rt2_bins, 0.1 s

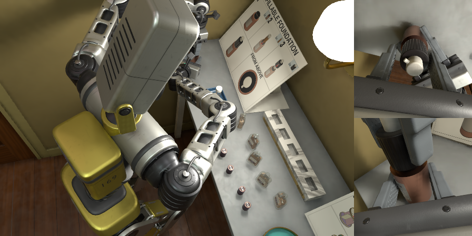R 531 246 38, 86 45 -26, 46 -89 0, 44. L 527 246 96, 0 0 -100, -35 -94 0, 50. Base. Camera -140 -389 943, 38 40 -83, 78 -63 5

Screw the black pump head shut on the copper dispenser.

0 128 128 128 128 128 128 175 127 128 128 127 127 150 140 128 128 128
